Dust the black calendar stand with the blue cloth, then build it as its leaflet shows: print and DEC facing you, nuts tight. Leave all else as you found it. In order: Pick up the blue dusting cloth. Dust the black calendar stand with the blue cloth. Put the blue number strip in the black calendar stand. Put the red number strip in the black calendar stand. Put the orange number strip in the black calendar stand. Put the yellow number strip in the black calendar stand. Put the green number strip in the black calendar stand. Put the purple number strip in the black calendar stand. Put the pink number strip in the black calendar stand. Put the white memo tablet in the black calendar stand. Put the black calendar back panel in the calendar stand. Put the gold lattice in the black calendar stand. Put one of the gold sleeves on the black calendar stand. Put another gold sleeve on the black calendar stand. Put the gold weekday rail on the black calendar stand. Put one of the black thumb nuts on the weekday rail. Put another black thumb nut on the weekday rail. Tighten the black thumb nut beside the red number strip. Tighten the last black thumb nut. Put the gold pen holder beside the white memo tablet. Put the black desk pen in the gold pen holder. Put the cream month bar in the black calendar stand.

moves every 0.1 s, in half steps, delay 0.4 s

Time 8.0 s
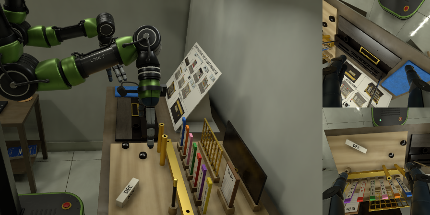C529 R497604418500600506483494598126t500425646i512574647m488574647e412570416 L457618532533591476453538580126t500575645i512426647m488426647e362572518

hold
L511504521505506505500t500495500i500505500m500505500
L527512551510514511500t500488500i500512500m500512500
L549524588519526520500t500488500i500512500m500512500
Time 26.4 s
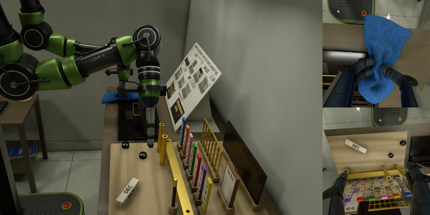C529 R497604419500600506483494598126t500425646i512574647m488574647e412570416 L464644547500600501489499599006t500513643i512490645m488491645e381573521

L525502404
L524502410
L519502417
L516502425
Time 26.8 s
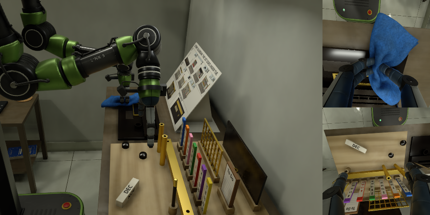C529 R497604419500600506483494598126t500425646i512574647m488574647e412570416 L467644532500600501487499599006t500513644i512490645m488491645e384572520

L512502430
L511502434
L509502434
L512502440
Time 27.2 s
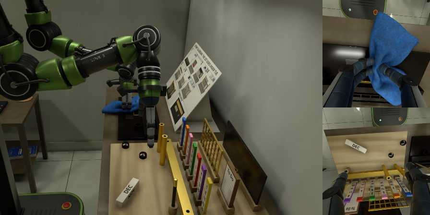C529 R497604419500600506483494598126t500425646i512574647m488574647e412570416 L471644518500600501486499599006t500513643i512490645m488491645e390572518

L513504452
L512502472
L502502502
L494502527
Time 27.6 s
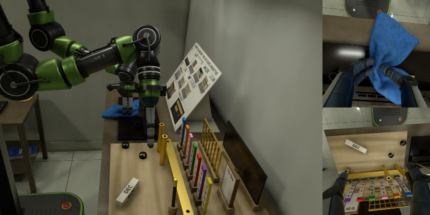C529 R497604419500600506483494598126t500425646i512574647m488574647e412570416 L473644508500600501487499599006t500513643i512490645m488491645e394571515

L489502548
L486502559
L485502565
L485504565
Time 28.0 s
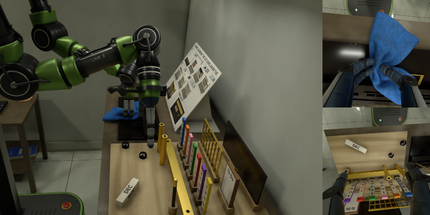C529 R497604419500600506483494598126t500425646i512574647m488574647e412570416 L475644504500600500487500599006t500513643i512490645m488491645e397570513

L485504565
L488502556
L491502538
hold
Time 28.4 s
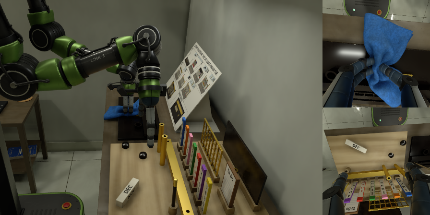C529 R497604419500600506483494598126t500425646i512574647m488574647e412570416 L473644513500600500487500599006t500513643i512490645m488491645e394571516

hold
hold
hold
L495474509
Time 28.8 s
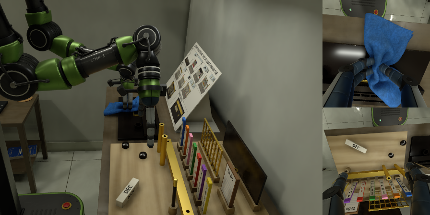C529 R497604419500600506483494598126t500425646i512574647m488574647e412570416 L471644520500600500487500599006t500513643i512490645m488491645e390572518

L493446519
L489420540
L486412561
L484430587
L481452610
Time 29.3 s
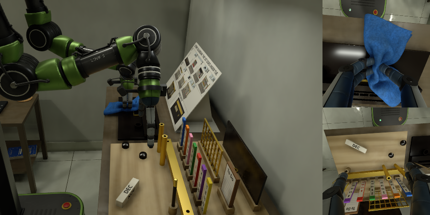C529 R497604419500600506483494598126t500425646i512574647m488574647e412570416 L471643521500600500487500599006t500513643i512490645m488491645e390572518

L481476626
L483490636
L495498636
L511502636
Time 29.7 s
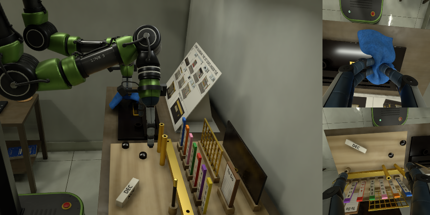C529 R497604419500600506483494598126t500425646i512574647m488574647e412570416 L469631531500600500487500599006t500513643i512490645m488491645e386572520

L534504628
L551510620
L556526597
L549544572
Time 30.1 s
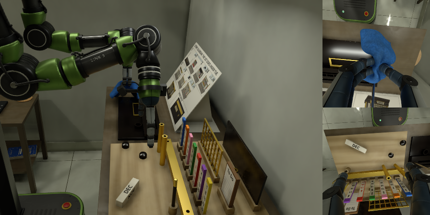C529 R497604419500600506483494598126t500425646i512574647m488574647e412570416 L468629552500600499487501599006t500513643i512490645m488491645e384572522

L532558540
L516566516
L506566499
L501562494
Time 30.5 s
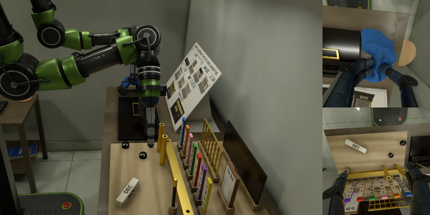C529 R497604419500600506483494598126t500425646i512574647m488574647e412570416 L475632570500600499486501599006t500513643i512490645m488491645e394571526

L499544494
L499526496
hold
hold
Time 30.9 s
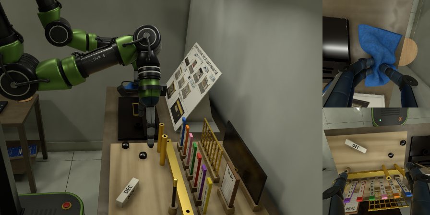C529 R497604419500600506483494598126t500425646i512574647m488574647e412570416 L478642573500600500487500599006t500513643i512490645m488491645e400569529

hold
hold
R514490516504490499500t500508500i500492500m500492500 L498500498500498500500t500477487i500518491m500516492
R531480536510476499500t500512500i500488500m500488500 L498494500t500496497i500499499m500498499
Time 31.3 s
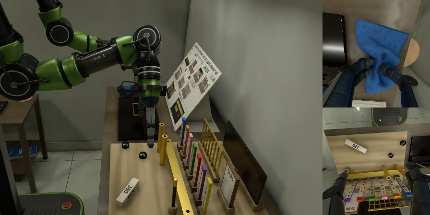C529 R497604419500600506483494598126t500425646i512574647m488574647e412570416 L478646573500600500486500599006t500513643i512490645m488491645e401569529

R558470565518460497500t500511500i500489500m500489500 L498474500t500520502i500477502m500476502
R576464584524448499500t500510499i500490499m500490499 L498448500t500528502i500470502m500470502
R591466600526440500500t500511500i500489500m500489500 L492426497t500530502i500469501m500469501
R598476609529436502500t500511500i500489500m500489500 L481416491500500498500t500517500i500483499m500483500
R598494609531434502500t500512500i500488500m500488500 L442422472503502492500t500505500i500494500m500494500
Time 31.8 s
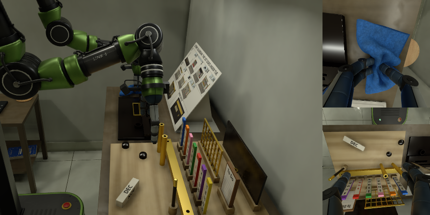C529 R499602422500600508477492597113t500434646i512564647m488564647e414570416 L478646573500600500486500599010t500515643i512488645m488488645e401569529

R596514606533434503500t500511500i500489500m500489500 L401432453504502487500
R581534590533434503500t500511500i500489500m500489500 L366442438505502481500i500501500m500501500
R565552572533438503500t500503500i500498500m500498500 L349446430507502475500t500499500m500501500
R545562548527450502500t500515498i500489499m500489499 L340450428507500467500
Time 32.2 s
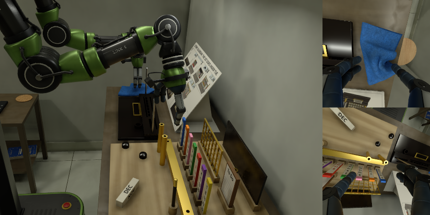C529 R514598438494598521448479583088t500446646i512552647m488552647e425566420 L477635572501600500486500599069t500544645i512458647m488458647e398570528

R529564530520464501500t500501500i500499500m500499500 L338452428509498460500
R514546516514478498500t500515498i500488499m500488499 L339454430507500461500
R505528505t500498500i500499500m500499500 L339454432503502465500
Rt500498500 L339456436501502467500
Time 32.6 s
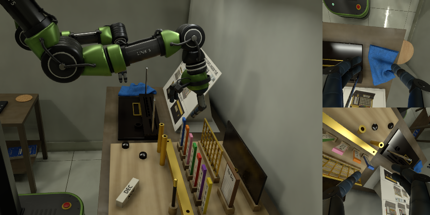C529 R527605453480592534422464551066t500458646i512542647m488542647e441558423 L455625562514599504487498599067t500542646i512459647m488458647e366572518

Ri500503500m500503500 L344458441500500470500
L366464452498498472500
L394472464498498474500
L434482477
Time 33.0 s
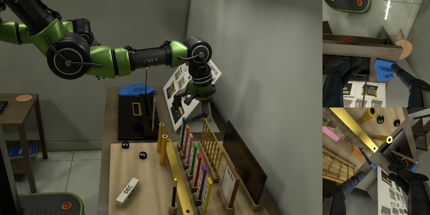C529 R529610455476590537418461542052t500466645i512535646m488535646e443557423 L433619553531595507486497599067t500542646i512459647m488458647e339565511

L466490487499500490500
L487496494
L496498499500500498500
R498498500
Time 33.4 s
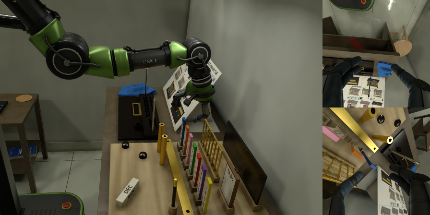C529 R529611455477590538418461541059t500461645i512537646m488537646e443557423 L413614546545589507485500599067t500542646i512459647m488458647e311545506

hold
hold
hold
R498514502500502500500
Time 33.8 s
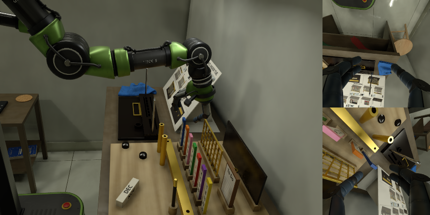C529 R529611455477590537418461542059t500461645i512537646m488537646e443557423 L411613544547588507485501599067t500542646i512459647m488458647e306540504

R497530505500504502500
R497542505
R496540503
R498528500
hold
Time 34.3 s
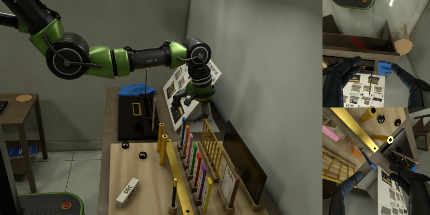C529 R529611455477590538418461542059t500461645i512537646m488537646e443557423 L411613544547588507485500599067t500542646i512459647m488458647e306540505

R498506500
hold
hold
hold
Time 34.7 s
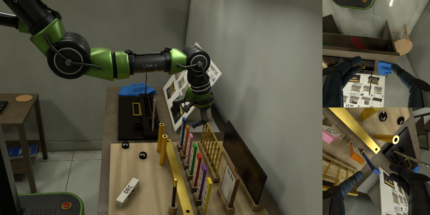C529 R529617456476589538419460543059t500461645i512537646m488537646e444556423 L411613544547588507485500599067t500542646i512459647m488458647e306540505

Rt500510500i500491500
Rt500517502i500489503
Rt500519501i500486501
Rt500519500i500485500
Rt500519497i500483497
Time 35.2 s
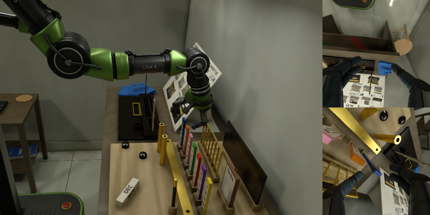C529 R529618456477590538419461543059t500461645i512537646m488537646e444556423 L411613544547588507485500599067t500542646i512459647m488458647e306540505

Ri500483497
Rt500508498i500485497
hold
Rt500504499i500486496
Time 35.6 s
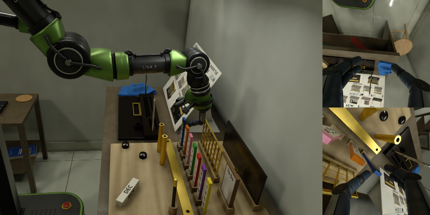C529 R529618456477590538419461543033t500480646i512524648m488537646e444556423 L411613544547588507485500599067t500542646i512459647m488458647e306540505

Rt500506499i500483494
Rt500509498i500482493
Rt500511497i500480490
Rt500514495i500479489
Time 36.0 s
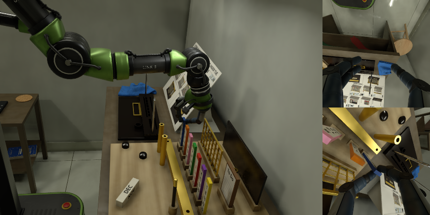C529 R529618456477590538419461543015t500492645i512510646m488537646e444556423 L411613544547588507485500599067t500542646i512459647m488458647e306540505

Rt500515493
R496496499
R498474498
R495448505
R485436538
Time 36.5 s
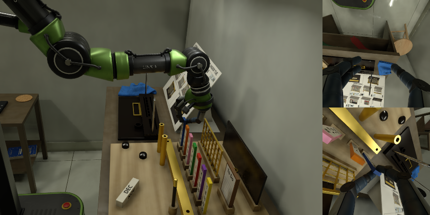C529 R529618456477590538419461543013t500493646i512508647m488537646e444556423 L411613544547588507485500599067t500542646i512459647m488458647e306540505

R468440577
R454452618
R443462643498498500500
R439470656
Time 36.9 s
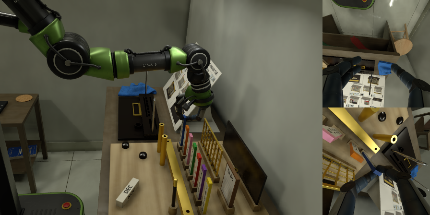C529 R529614456477590538419461543013t500493646i512508647m488537646e443557423 L411613544547588507485500599067t500542646i512459647m488458647e306540505

R436476661 L498500500
R436480661500500500500
R434484661
R432492661
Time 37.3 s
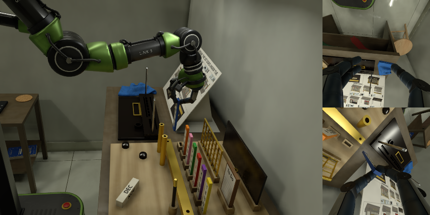C529 R522607474477590537418461543013t500493646i512508647m488537646e441557429 L411613544547588507485500599067t500542646i512459647m488458647e306540505

R430498659
R428504660
R428508660
R429512655
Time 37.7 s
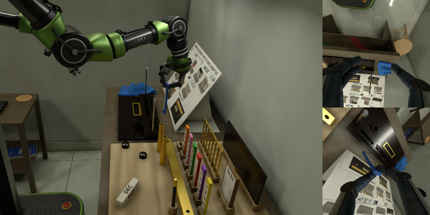C529 R511604502477590537418461543013t500493646i512508647m488537646e438555442 L411613545547588507485500599067t500542646i512459647m488458647e306540504

R434516647
R445526615
R461532578
R478528542
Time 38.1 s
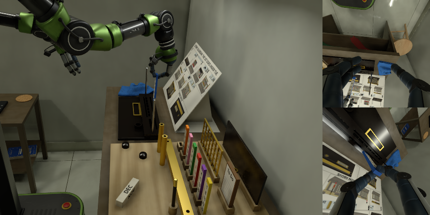C529 R502605525477590537418461543013t500493646i512508647m488537646e437551451 L411613545547588507485500599067t500542646i512459647m488458647e306540504

hold
hold
hold
hold
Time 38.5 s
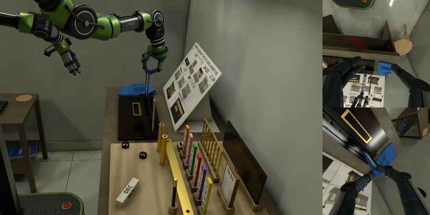C529 R494609543477590536418461543012t500493646i512508647m488537646e437543464 L411613545547588507485501599067t500542646i512459647m488458647e306540504

hold
hold
hold
R499498496
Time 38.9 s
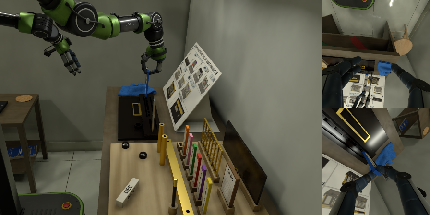C529 R493611544477590537418461543012t500493646i512508647m488537646e437541465 L411613545547588507485501599067t500542646i512459647m488458647e306540504

R499498494
hold
hold
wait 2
R498498498502502500500
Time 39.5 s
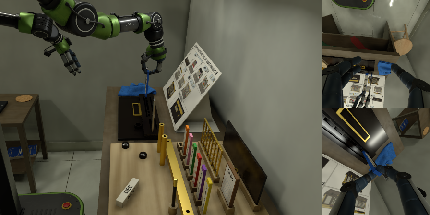C529 R493611544477590537418461543012t500493646i512508647m488537646e437541465 L411613545547588507485501599067t500542646i512459647m488458647e306540504

R498498498502504498500
R496500499501506496500
R494502499499508494500
R492504499499508494500
R494506499
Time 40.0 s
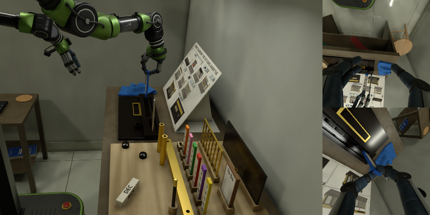C529 R493611544477590537419461543012t500493646i512508647m488537646e437541465 L411613545547588507485501599067t500542646i512459647m488458647e306540504

R496506499
R498504498
R498504498
R498504498
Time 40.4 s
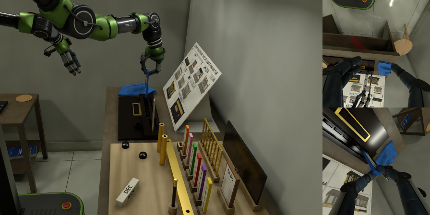C529 R493611544481591538419464547012t500493646i512508647m488537646e435543465 L411613545547588507485501599067t500542646i512459647m488458647e306540504

R498504498
R500504498
R500506498
R500508498
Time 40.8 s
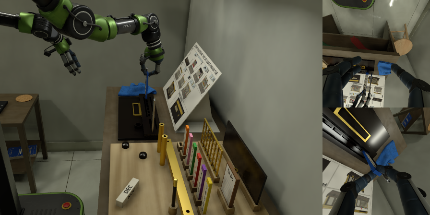C529 R492613544482591538420464547012t500493646i512508647m488537646e435543465 L411613545547588507485501599067t500542646i512459647m488458647e306540504

R497510496
R497512496
R497512496
R497514496
